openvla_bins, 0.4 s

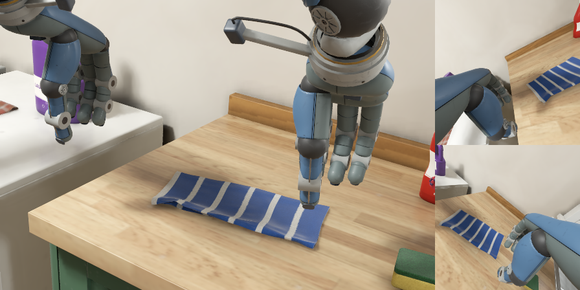R 143 47 828, -6 91 41, 37 -36 86, 61, tips 27 31 198, 37 118 200, 7 118 200, -22 119 194. L -230 -42 968, -3 92 39, -36 36 -86, 60, tips 26 -32 198, 37 -118 199, 7 -118 199, -22 -119 194. Camera 1428, 6 -91 -41

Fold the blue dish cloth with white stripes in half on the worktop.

done
